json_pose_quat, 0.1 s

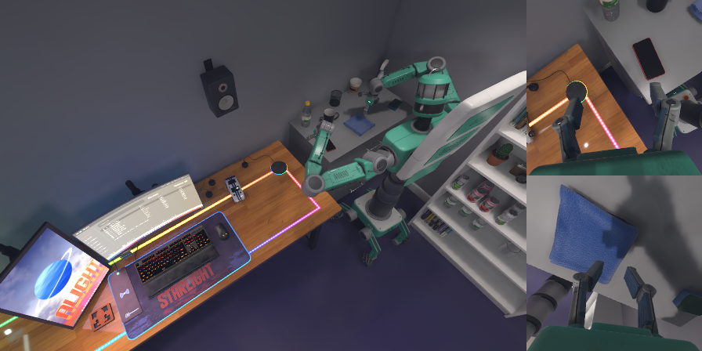R 493 -116 219, 4 1 -100, 39 -92 1, 36. L 392 388 318, 47 -15 -87, -31 -95 0, 97. Base. Camera -497 1150 1581, 52 -22 -82, -47 -88 -6
{"right": {"position": [0.493, -0.116, 0.219], "rotation": [0.001, 0.980, 0.200, 0.018], "gripper": 0.036}, "left": {"position": [0.392, 0.388, 0.318], "rotation": [0.040, 0.954, -0.150, 0.255], "gripper": 0.097}, "base": [0.000, 0.000, 0.000]}

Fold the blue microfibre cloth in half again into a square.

{"right": {"position": [0.524, -0.089, 0.188], "rotation": [0.001, 0.991, 0.127, 0.031], "gripper": 0.000}, "left": {"rotation": [0.041, 0.954, -0.150, 0.255]}}
